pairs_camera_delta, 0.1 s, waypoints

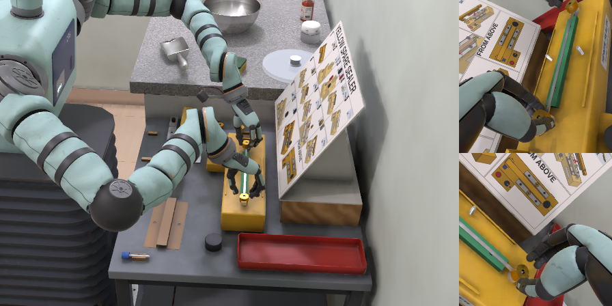R 33 85 1336, -4 80 60, 100 8 -4, 24, tips 12 21 104, 18 57 105, 3 58 105. L 42 -26 1513, -3 80 60, -73 -43 53, 10, tips 17 -28 104, 16 -52 105, 2 -50 105. Base. Camera 1769, 4 -80 -60

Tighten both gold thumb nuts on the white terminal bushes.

R: position x=+0 y=-1 z=+0 grip=-1 thumb thumb_x=+0 thumb_y=+0 thumb_z=+0 index index_x=+0 index_y=-1 index_z=-1 middle middle_x=-1 middle_y=+0 middle_z=+1 | L: position x=+0 y=+0 z=+1 rotation rx=+0.0 ry=+0.2 rz=+0.2 grip=-10 thumb thumb_x=-2 thumb_y=-2 thumb_z=-1 index index_x=+0 index_y=+2 index_z=-1 middle middle_x=+0 middle_y=+1 middle_z=+0 | base forward=+0 left=+0 turn_left=+0.0
